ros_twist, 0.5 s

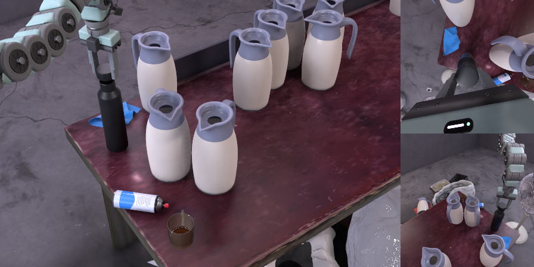R 559 435 309, 0 0 -100, 53 -85 0, 57. Base. Camera 84 -887 1291, 39 63 -67, 85 -53 -2

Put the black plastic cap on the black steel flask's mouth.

twist: {linear: {x: 0.002, y: 0.001, z: -0.026}, angular: {x: 0.00, y: 0.00, z: 0.00}}
gripper: {position: 0.047}
cmd_vel: {linear: {x: 0.000, y: 0.000}, angular: {z: 0.000}}
